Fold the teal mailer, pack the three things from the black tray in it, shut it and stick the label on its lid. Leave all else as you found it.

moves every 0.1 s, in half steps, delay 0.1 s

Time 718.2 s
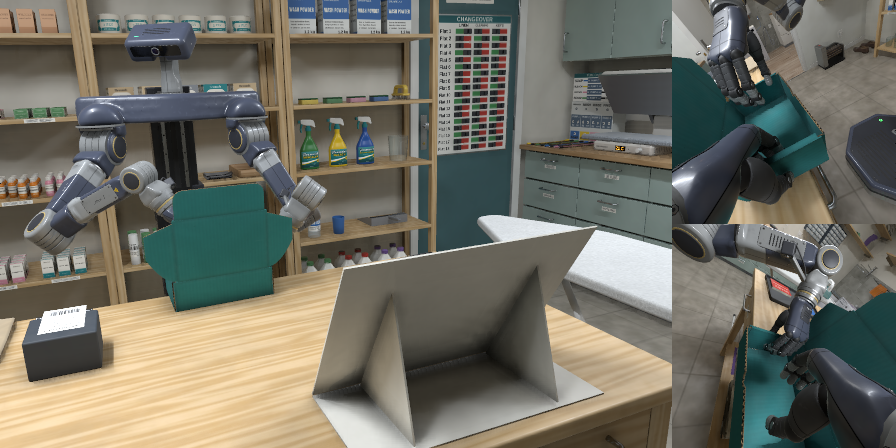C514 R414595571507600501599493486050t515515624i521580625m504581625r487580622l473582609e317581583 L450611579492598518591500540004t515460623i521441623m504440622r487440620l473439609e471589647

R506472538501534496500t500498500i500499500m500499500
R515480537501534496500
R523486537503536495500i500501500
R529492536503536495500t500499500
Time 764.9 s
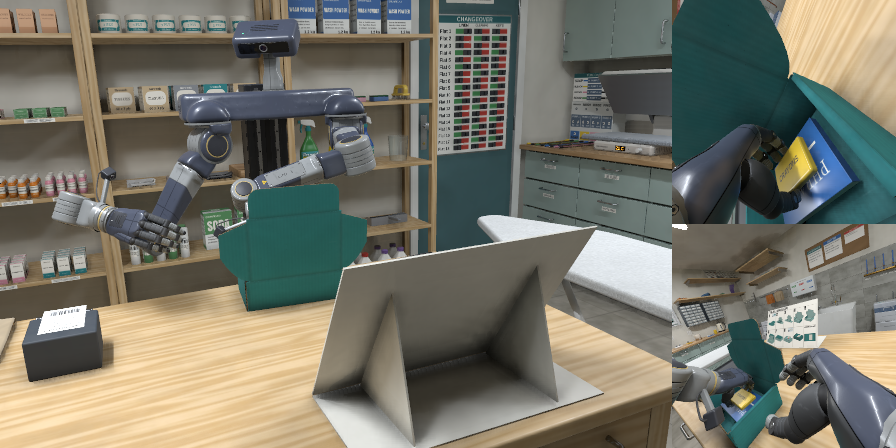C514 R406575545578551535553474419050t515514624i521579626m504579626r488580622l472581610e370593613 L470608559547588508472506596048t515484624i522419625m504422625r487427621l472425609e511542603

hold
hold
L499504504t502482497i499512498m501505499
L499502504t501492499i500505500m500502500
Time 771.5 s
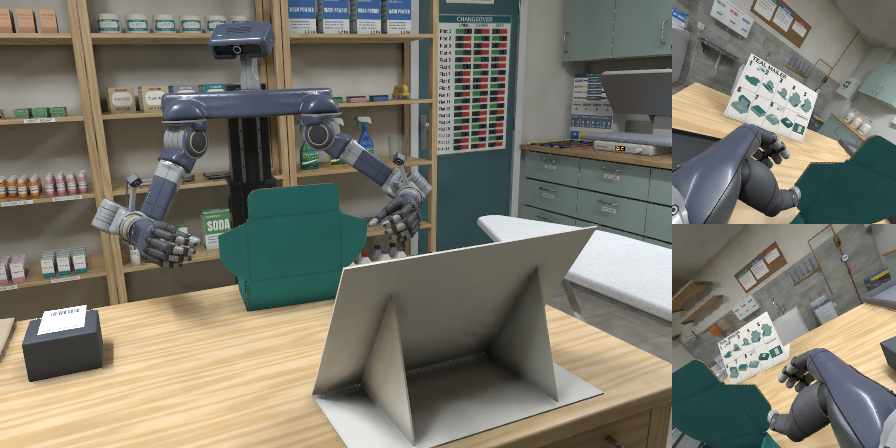C514 R423576528595531502505491401040t515520624i521574626m504575626r488575622l472578610e360594624 L523577556421533448448508585040t515481625i521426625m504425625r487425622l473423609e548578682

R551500503t500503501i500495500m500495500r499496500l500497500 L459498480t500495500i500504500m500504500r500504500l500504500e502492477
R541498512t500504501i500494500r499495500l500496500 L459498486i500505500m500505500r500505500e505488480
R535498513t500508501i500491500m500491500r500491500l500492500 L462498492t500491500i500509500m500509500r500509500l500508500e506488484
R528498511t500512500m500489500r500489500l500489500 L472498495498500501500t500496500i500504500m500503500r500506500l500506500e503490489
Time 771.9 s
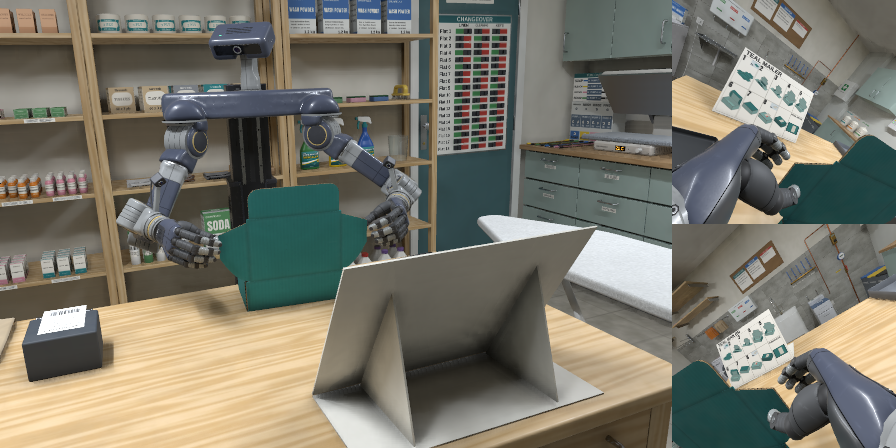C514 R435576527596530500503492400034t515522625i521571626m504571626r487572622l472575610e364595622 L515577551420530448447508585034t515478625i521429625m504428625r487428622l473426609e548577677

R521500509t500506500i500494500m500495500r500495500l500490500 L479498498t500494498i500503499m500502499r500506500l500507500e502494491
Rt500506500i500495500m500495500r500495500 Lt500498500i500503500m500503500l500503500e500496494
R503500503t500503499i500496499m500499499 L496498501t500496500i500504500m500505500r500505500l500505500
Rt500509497i500495498m500496499 Lt500499501l500504500
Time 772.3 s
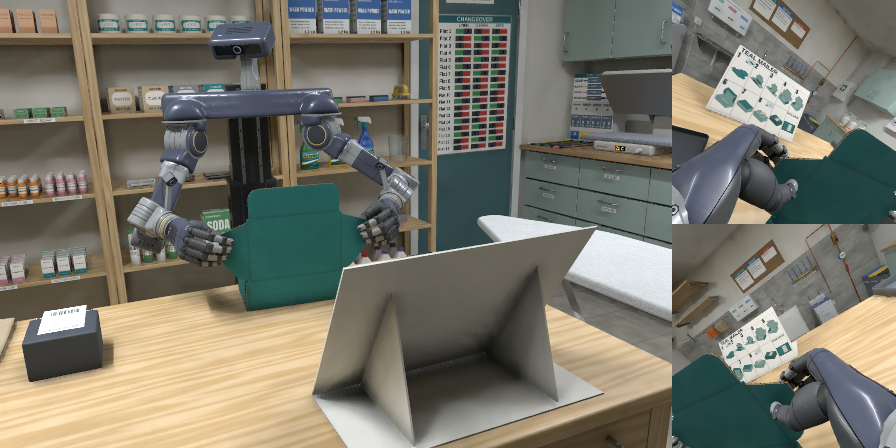C514 R440576528595530500503492400017t515531625i521563626m504563626r487564622l472564610e366595623 L510577550420529447447508585022t515471624i521434625m504433625r487436622l473433609e549576676

Rt500503499i500497500m500499500r500494500l500494500 Lt500496500i500505500m500505500r500505500l500505500
Rt500506498i500496499m500498499r500494500 Lt500496500i500505500m500505500r500505500l500505500
Rt500500501i500498501m500496500r500494500l500494500 Lt500495500i500505500m500505500r500505500l500505500
Ri500496500r500494500l500494500 Lt500496500i500505500m500505500r500505500l500505500
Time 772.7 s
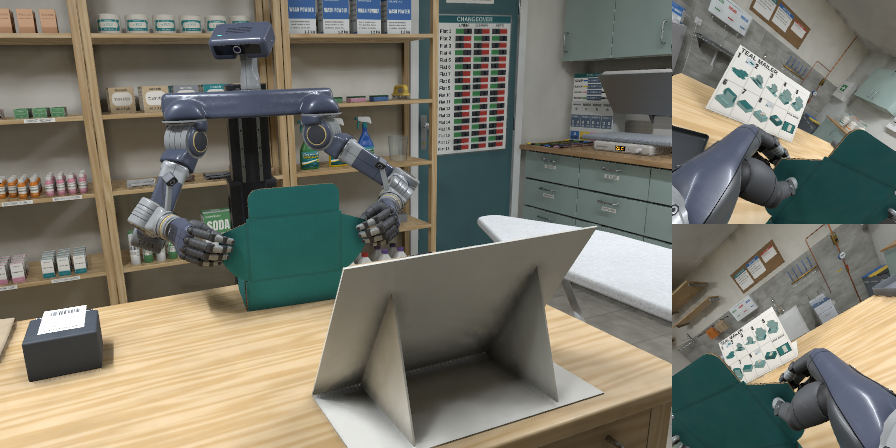C514 R440576528596530500503492400008t515536623i521558625m504560625r487558622l472559610e366595623 L510577550420530447447508585013t515468624i521440625m504439625r487441622l473438609e549576676

Rt500500502r500495500 Lt500496500i500505500m500505500r500506500l500505500
Rt500502500i500495500m500496500 Lt500495500i500505500m500505500l500506500
Rt500504500i500496500m500496500 Li500505500m500505500l500504500
Rt500501500i500496500m500496500 Li500503500m500504500
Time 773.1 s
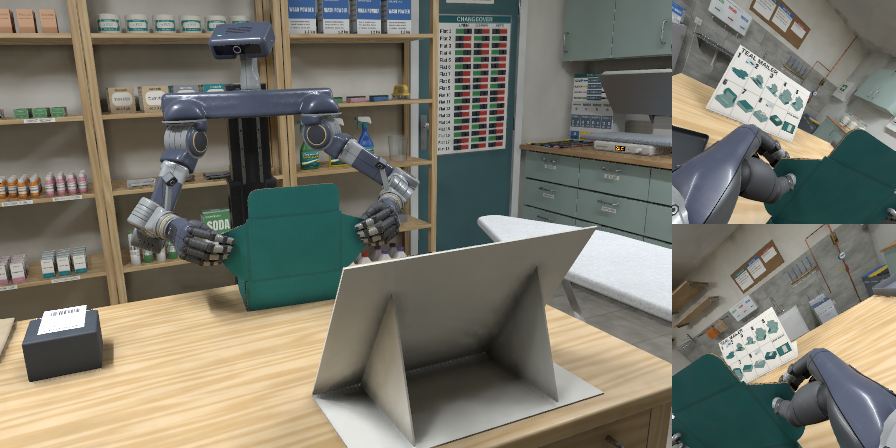C514 R440576528596530500503492400003t515537625i521555625m504556625r487552622l472553610e366595623 L510577550420530447447508585003t516463624i521445626m504445625r487448622l472445609e549576676

Rt500503499i500498499m500501500r500498499l501498500 Lt500494498i499504498m500501499r500504500l500503500
Rt501510497i499495498m500500499 Lt501487495i499507497m500501498
Rt501516494i499493497m500498499r501497499 Lt502482493i499509496m500503498r501503499
Rt502518493i499491496m500497498 Lm500503498r501504498
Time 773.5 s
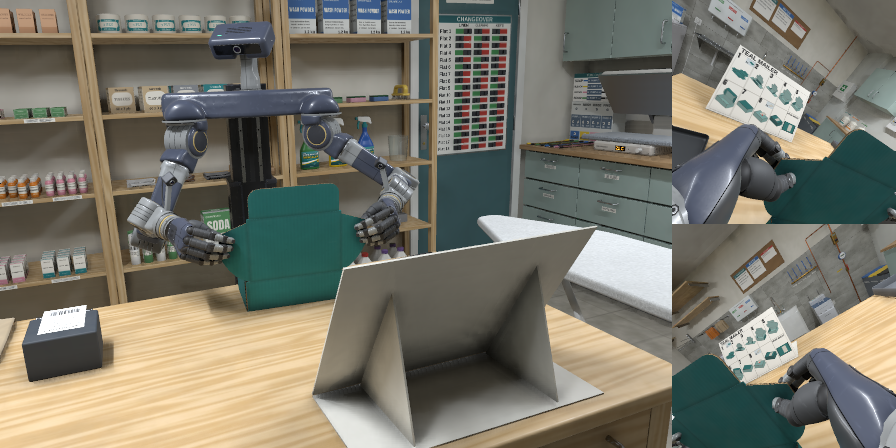C514 R440576528596530500503492400001t515537624i521553626m504554625r487551622l472552610e366595623 L510576550420530447447508585000t515462624i521447625m504447625r487449623l472449610e549576676

Ri499490496m500497499r501497499l500498499 Li499510496m500504498r501505498l500502500
Rt501516494 Lt501484494r501504498
hold
hold
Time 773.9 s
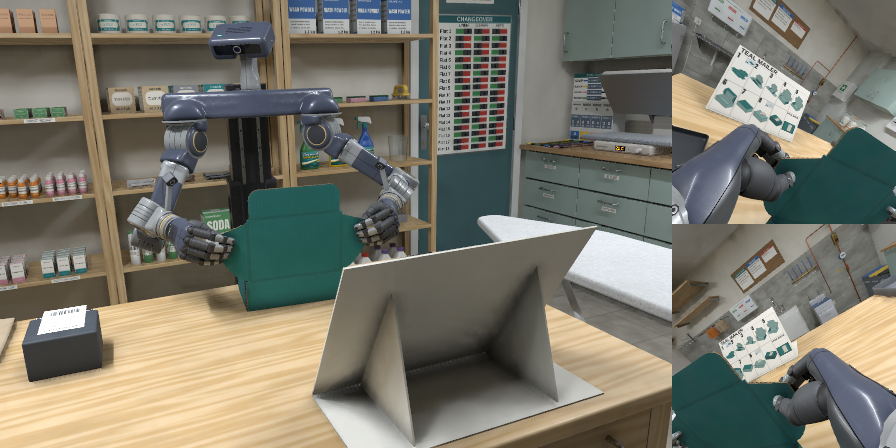C514 R440576528596530500503492400000t516540624i520553625m504553624r488551622l472551609e366595623 L510577550420530447447508585000t516461624i521447626m504448625r487450622l472450610e549576676

hold
hold
R497496503
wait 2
R498500507498508501500 L500500508499490498500e506496507
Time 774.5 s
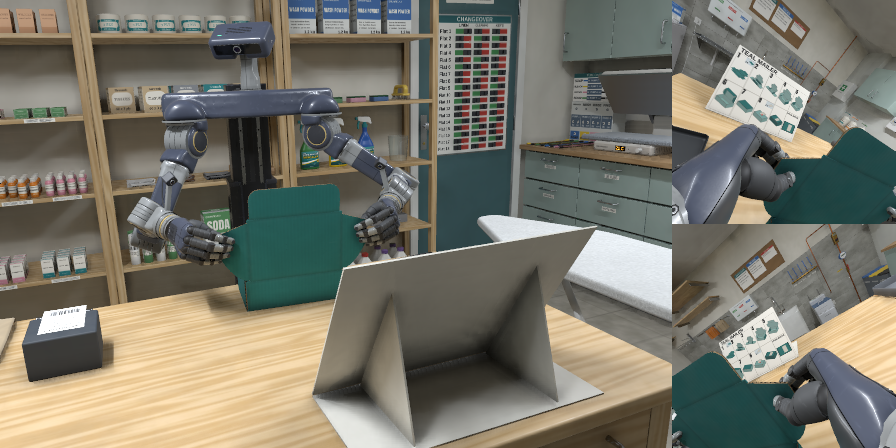C514 R440576529595530500503492400000t515539624i520553625m504553624r488551622l472551609e366595623 L510577550420530447447508585000t516461624i521447626m504448625r488450622l472451610e548576676

R497500511494516500500 L495498514497482497500e504502515
R498500515493520498500 L493498519495482497500e486526518
R498500517493522498500 L489496520491480498500e449568518
R502502522493526498500 L484496519491474498500e405606518
